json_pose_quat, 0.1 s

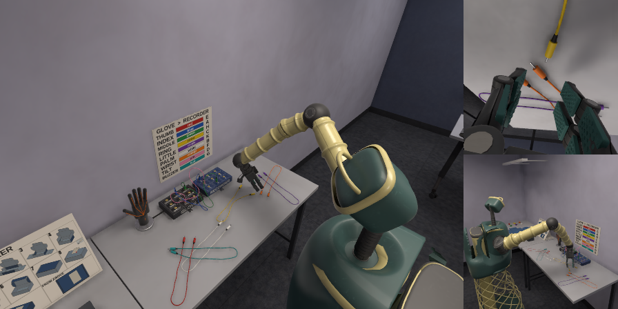R 737 -414 78, -24 -44 -86, 89 -46 -1, 50. Base. Camera -9 565 1152, 58 -58 -58, -70 -72 3
{"arm": {"position": [0.737, -0.414, 0.078], "rotation": [0.132, 0.824, 0.504, -0.224], "gripper": 0.050}, "base": [0.000, 0.000, 0.000]}

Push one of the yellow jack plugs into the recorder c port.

{"arm": {"position": [0.749, -0.403, 0.079], "rotation": [0.172, 0.803, 0.491, -0.290]}}
